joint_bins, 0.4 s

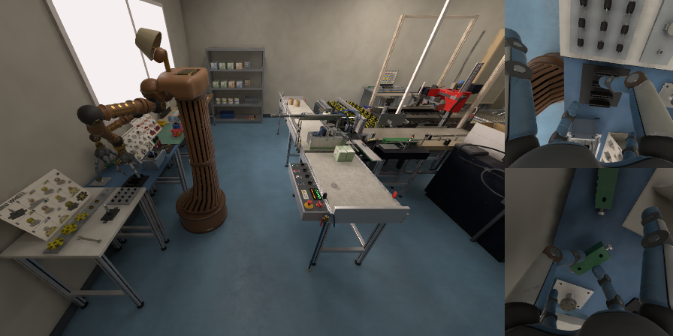R joints -9 65 -86 35 72 -71 -115, 783 116 73, 1 0 -100, -94 33 -1, 24, tips 0 -23 178, 124 0 174, 1 21 178, -120 0 175. L joints 71 102 -138 136 60 -49 -58, 388 388 178, 0 0 -100, 62 79 0, 59, tips 0 40 179, 140 0 163, 0 -39 179, -145 0 159. Torso joints 527. Base. Camera -602 1650 1101, -1 -82 -58, -100 1 0

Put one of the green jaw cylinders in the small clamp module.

154 148 127 187 130 96 156 12 128 128 128 126 128 129 127 128 128 130 128 129 128 129 128 128 129 128 128 77 128 128 128 128 128 128 128 128 128 128 128 128 127 128 128 128
